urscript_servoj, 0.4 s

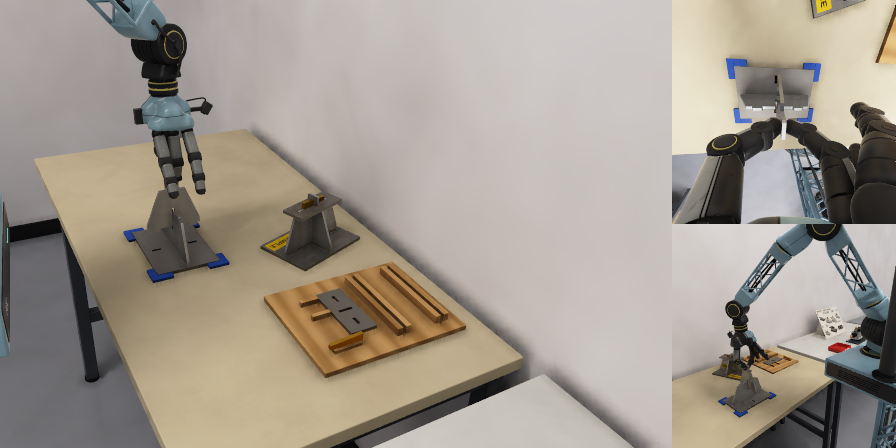R joints -67 33 -26 109 12 45 118, 489 417 1004, 1 -12 -99, 12 -98 12, 0, tips 0 -14 175, 30 95 176, 0 9 178, -30 108 170. Torso joints 561. Camera 269 -901 1614, 37 79 -48, 92 -39 6
servoj([-1.1629, 0.5838, -0.4487, 1.9101, 0.2112, 0.7895, 2.0620])
rq_move(255)
set_thumb([0.000, -0.014, 0.175])
set_index([0.030, 0.095, 0.176])
set_middle([0.000, 0.009, 0.178])
set_ring([-0.030, 0.108, 0.170])
set_torso([0.561])

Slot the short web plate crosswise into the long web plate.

servoj([-1.1505, 0.5788, -0.4375, 1.9256, 0.2262, 0.7606, 2.0468])
set_thumb([0.000, 0.004, 0.167])
set_middle([0.000, -0.019, 0.162])
